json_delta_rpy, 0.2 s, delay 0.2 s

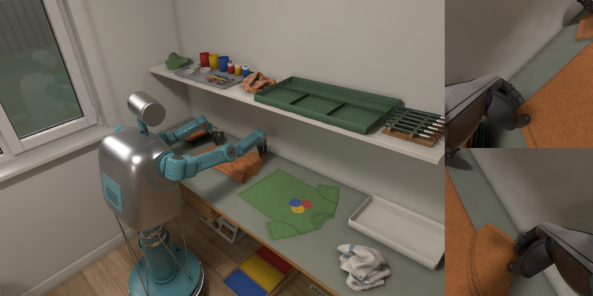R 753 -177 826, 0 0 -100, 92 39 0, 26, tips 15 26 125, 21 67 125, 4 68 125. L 692 148 825, 0 0 -100, -100 3 0, 26, tips 15 -26 124, 21 -67 125, 4 -68 125. Base. Camera -482 -1197 1875, 57 64 -52, 71 -70 -9

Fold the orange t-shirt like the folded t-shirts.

{"right": {"position": {"x": -1.1, "y": -0.1, "z": -4.0}}, "left": {"position": {"x": 0.9, "y": -0.2, "z": -3.5}}}
